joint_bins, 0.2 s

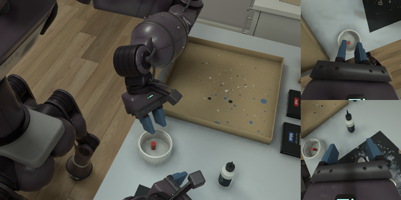R joints 84 73 -60 111 -97 24 -7, 737 -123 862, 42 74 -53, 87 -49 1, 76. L joints 91 47 -57 131 50 -93 -116, 594 11 874, 40 -24 -88, -50 -86 0, 25. Torso joints 94. Camera 758 -436 1546, -23 59 -77, 93 37 0

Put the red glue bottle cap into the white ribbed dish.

128 128 128 128 128 128 128 206 130 128 134 132 130 123 129 159 128
